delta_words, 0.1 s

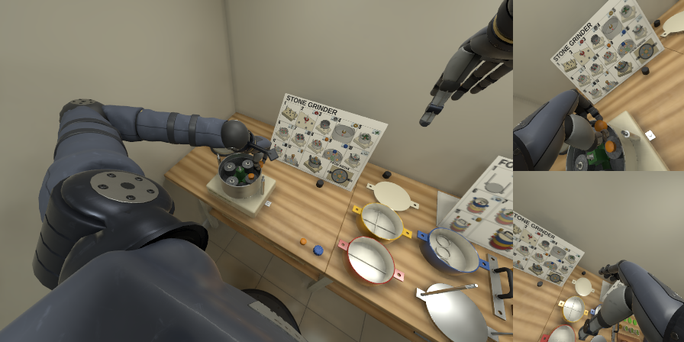R 319 195 308, 0 100 0, 64 0 77, 96, tips 15 -12 123, 21 106 124, 4 106 125, -13 107 122, -28 104 102. L 16 508 437, 0 100 0, -56 0 -83, 8, tips 16 -30 124, 16 -61 125, 6 -44 65, -10 -42 57, -22 -41 52. Base. Head 40 52. Camera 712, 0 78 62, 100 0 0

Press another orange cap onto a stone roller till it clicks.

R right 0t500500500 L left 37 up 1 away 14 ccw 1 close 8t501493498i501506498m500500500r500500500l501499500 B500500500 E500500
